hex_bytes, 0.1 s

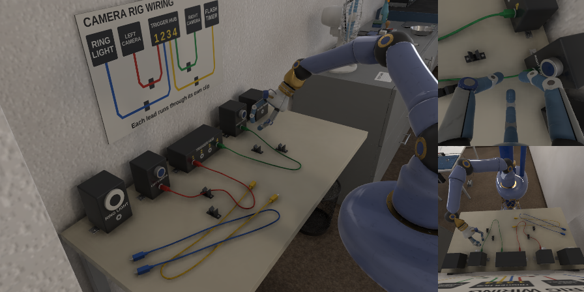R 122 614 1104, -61 79 -11, -16 1 99, 32, tips 0 -23 146, 21 12 146, -21 12 147. Base. Camera 1456, -2 54 84, 100 5 0

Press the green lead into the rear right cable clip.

7F77D77F888870C6D2C7180080080080080080080E7FD800800800800
